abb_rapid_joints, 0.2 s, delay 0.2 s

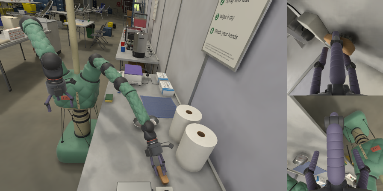R joints -31 51 -2 72 -18 70 39, 571 104 261, 0 0 -100, 0 -100 0, 102. L joints 36 80 -4 28 6 12 -127, 794 658 37, 73 33 -59, -60 -8 -79, 43. Torso joints 168. Camera 1212 427 759, -84 14 -52, 8 99 14
T_ROB_R: MoveAbsJ [-31.1,51.0,-1.8,72.4,-18.3,69.9,39.1], vmax, fine, tool0;
T_ROB_R: g_MoveTo 101.9;
T_ROB_L: MoveAbsJ [36.1,80.0,-4.0,28.3,6.0,12.1,-126.7], vmax, fine, tool0;
T_ROB_L: g_MoveTo 43.5;
Set_torso [168.0];

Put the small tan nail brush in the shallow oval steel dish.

T_ROB_R: MoveAbsJ [-31.1,51.0,-1.8,72.5,-18.3,69.9,39.1], vmax, fine, tool0;
T_ROB_L: MoveAbsJ [36.7,61.3,7.7,42.2,19.1,5.3,-140.1], vmax, fine, tool0;
T_ROB_L: g_MoveTo 32.2;
